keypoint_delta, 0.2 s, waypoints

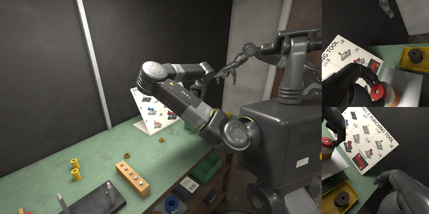R 398 315 993, 0 100 0, -89 0 46, 78, tips 15 0 125, 24 93 125, 6 94 126, -10 40 66, -22 39 60. L 201 373 847, -1 100 -1, 6 -1 -100, 29, tips 16 -25 124, 24 -69 125, 6 -68 125, -10 -43 56, -22 -42 51. Base. Camera 553, -3 42 91, 100 7 0

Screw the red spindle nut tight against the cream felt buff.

R500500500503500498495500502t500500500i500500500m500500500r500500500l500500500 L499501499486500517516500483t500478493i498513497m500510497r500500500l500500500 B500500500
